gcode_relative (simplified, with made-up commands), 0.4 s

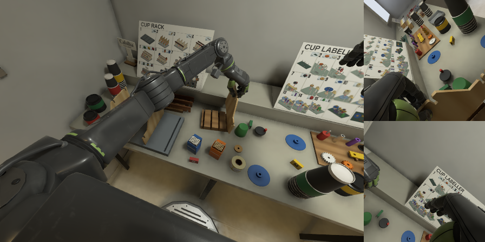R 475 -242 432, 0 0 -100, 100 0 0, 96, tips 15 -12 123, 21 106 124, 4 106 125, -13 107 122, -28 104 102. L 627 -37 182, 10 -8 -99, -1 100 -8, 0, tips 16 -43 122, 19 -58 125, 3 -56 123, -12 -53 121, -27 -56 109. Base. Head 20 52. Camera 95 24 608, 58 21 -79, 34 -94 0

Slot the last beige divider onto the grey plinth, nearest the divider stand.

T1 G91 G1 X0.0 Y-0.3 Z0.0
T2 G91 G1 X-3.7 Y23.6 Z24.5 A0.1 B0.0 C-1.0 S0.0
